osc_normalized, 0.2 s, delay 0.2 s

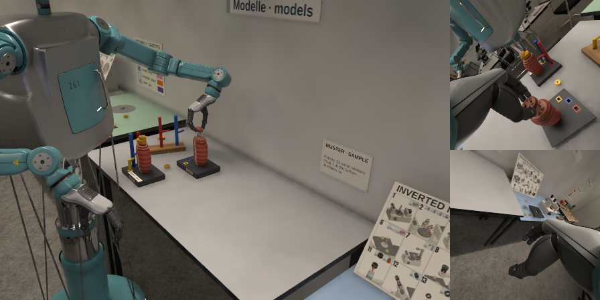R 367 -370 176, 1 0 -100, 100 0 1, 65, tips 15 7 125, 21 87 126, 4 87 125. L 383 348 197, -1 0 -100, 65 76 0, 24, tips 14 -25 124, 21 -63 125, 5 -64 126. Base. Camera 851 -1048 750, -22 89 -41, 97 25 0

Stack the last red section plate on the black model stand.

[0.000, 0.000, 0.000, 0.000, 0.000, 0.000, -0.36, 0.000, 0.000, 0.000, 0.000, 0.000, 0.000, 0.000, 0.000, 0.000, -0.001, 0.000, -0.007, -0.016, 0.011, 0.015, 0.81, 0.000, 0.000, 0.000, 0.000, 0.000, 0.000, 0.000, 0.000, 0.000, 0.000, 0.000, 0.000]
